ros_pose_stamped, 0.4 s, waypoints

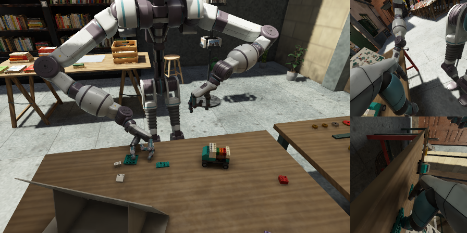R 517 -219 21, 83 -24 -50, 27 96 0, 37, tips 19 16 153, 22 94 155, 9 54 90. L 343 146 146, 0 0 -100, -5 100 0, 50, tips 21 -10 153, 21 -106 154, 9 -54 93. Base. Camera 1313 -267 723, -83 23 -52, 27 96 -1
right_pose: {position: {x: 0.5169, y: -0.2192, z: 0.0210}, orientation: {x: 0.118, y: 0.857, z: -0.071, w: 0.496}}
right_gripper: {position: 0.0371}
right_thumb: {thumb_x: 0.0192, thumb_y: 0.0162, thumb_z: 0.1531}
right_index: {index_x: 0.0215, index_y: 0.0936, index_z: 0.1549}
right_middle: {middle_x: 0.0088, middle_y: 0.0538, middle_z: 0.0901}
left_pose: {position: {x: 0.3431, y: 0.1465, z: 0.1462}, orientation: {x: -0.024, y: 1.000, z: 0.002, w: 0.002}}
left_gripper: {position: 0.0498}
left_thumb: {thumb_x: 0.0213, thumb_y: -0.0101, thumb_z: 0.1532}
left_index: {index_x: 0.0210, index_y: -0.1062, index_z: 0.1544}
left_middle: {middle_x: 0.0089, middle_y: -0.0544, middle_z: 0.0928}
base: {forward: 0.0000, left: 0.0000, turn_left: 0.000}

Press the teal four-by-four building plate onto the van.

right_pose: {position: {x: 0.5160, y: -0.2203, z: 0.0231}, orientation: {x: 0.119, y: 0.858, z: -0.069, w: 0.495}}
right_gripper: {position: 0.0374}
right_thumb: {thumb_x: 0.0256, thumb_y: 0.0169, thumb_z: 0.1539}
right_index: {index_x: 0.0219, index_y: 0.0939, index_z: 0.1549}
right_middle: {middle_x: 0.0080, middle_y: 0.0540, middle_z: 0.0925}
left_pose: {position: {x: 0.3435, y: 0.1459, z: 0.1464}, orientation: {x: -0.024, y: 1.000, z: 0.002, w: 0.002}}
left_gripper: {position: 0.0496}
left_thumb: {thumb_x: 0.0213, thumb_y: -0.0105, thumb_z: 0.1532}
left_middle: {middle_x: 0.0089, middle_y: -0.0545, middle_z: 0.0926}
base: {forward: -0.0001, left: -0.0002, turn_left: 0.000}
